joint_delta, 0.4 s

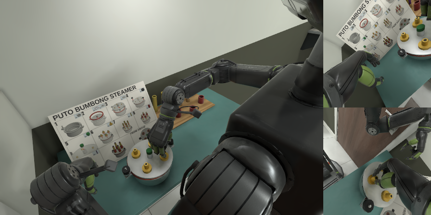R joints 75 14 -88 105 86 -57 -18, 316 116 943, 0 0 -100, -27 96 0, 0, tips 7 40 124, 24 57 125, 6 45 69, -10 41 62, -22 41 56. L joints 9 25 33 127 50 -112 -21, 369 369 972, 0 0 -100, -93 36 0, 41, tips 15 -19 124, 23 -75 125, 6 -75 125, -10 -40 66, -22 -39 60. Torso joints 454. Base. Camera 11 356 1470, 61 -49 -62, -66 -75 -6

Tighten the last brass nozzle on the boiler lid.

Rt512508497i495492496m500500499r500500500l500500500 L500500500500500500500501t500500500i500501500m500500500r500500500l500501500 B500500500
